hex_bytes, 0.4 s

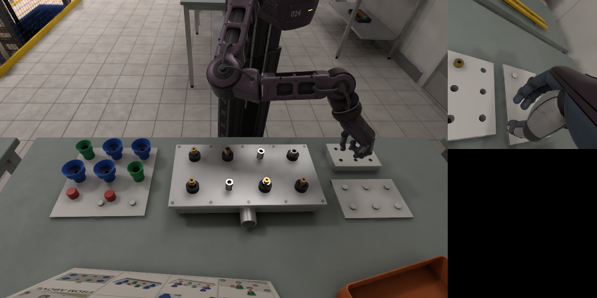R 359 492 451, -1 100 -2, 83 0 -55, 22, tips 12 22 104, 20 56 105, 6 57 105, -8 34 55, -18 32 50. Base. Camera 583, 2 74 67, 100 -3 0

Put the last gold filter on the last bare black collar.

BD19969167F582D802B8F800800800800800800800800800800800800800800800800800800
